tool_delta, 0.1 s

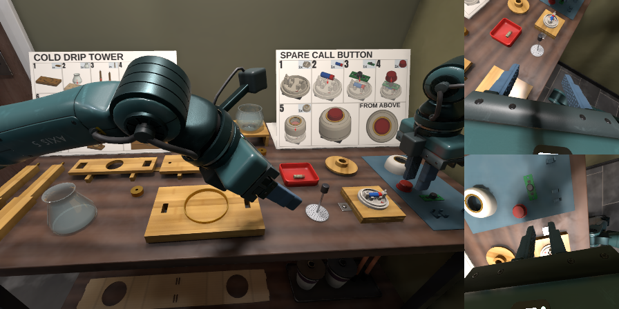R 386 294 345, 18 98 1, 5 0 -100, 24. L 65 216 249, 65 71 28, 39 0 -92, 78. Base. Camera 364, 0 56 83, 100 0 0

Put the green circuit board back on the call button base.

R527497513500492500500 L500500500 B500500500
